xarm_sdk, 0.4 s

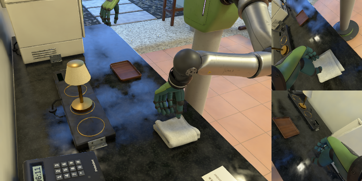R 472 -243 170, -1 0 -100, 90 43 -1, 31, tips 15 24 124, 21 69 125, 4 70 125, -12 69 121, -28 72 109. L 502 451 87, -2 30 -95, -4 95 30, 31, tips 15 -24 124, 21 -70 125, 4 -70 125, -12 -70 122, -28 -72 109. Camera 869 924 600, -34 -73 -59, -91 42 1
right.set_servo_cartesian([472.3, -243.1, 170.4, -179.6, 0.1, 115.5])
right.set_gripper_position(273)
right.move_thumb(14.6, 23.7, 124.3)
right.move_index(21.0, 69.2, 125.5)
right.move_middle(4.3, 69.8, 125.4)
right.move_ring(-12.3, 69.5, 121.3)
right.move_little(-27.5, 71.8, 108.9)
left.set_servo_cartesian([501.8, 450.7, 86.8, 162.3, -0.2, -177.5])
left.set_gripper_position(270)
left.move_thumb(15.0, -24.0, 124.4)
left.move_index(21.1, -69.6, 125.4)
left.move_middle(4.0, -69.6, 125.1)
left.move_ring(-12.2, -69.8, 121.8)
left.move_little(-27.7, -71.9, 109.1)

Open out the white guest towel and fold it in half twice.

right.set_servo_cartesian([472.3, -243.0, 170.3, -179.6, 0.1, 115.5])
right.set_gripper_position(275)
right.move_thumb(14.4, 23.3, 124.5)
right.move_middle(4.3, 70.0, 125.4)
right.move_little(-27.3, 71.6, 108.8)
left.set_servo_cartesian([501.9, 495.8, 82.2, 176.7, -0.4, -177.2])
left.set_gripper_position(269)
left.move_thumb(15.1, -23.3, 124.0)
left.move_index(21.1, -69.5, 125.4)
left.move_middle(4.0, -70.2, 125.1)
left.move_ring(-12.5, -70.0, 121.9)
left.move_little(-27.7, -71.9, 109.4)
